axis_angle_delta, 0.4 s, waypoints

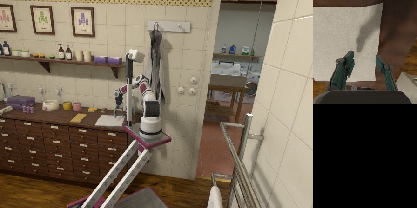R 256 649 897, 0 0 -100, 82 -57 0, 60. Camera -532 -1011 1678, 57 75 -33, 81 -59 5

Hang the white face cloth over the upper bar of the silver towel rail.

position: -0.4 -0.3 -3.5; rotation: -0.38 0.22 -0.90 0.2
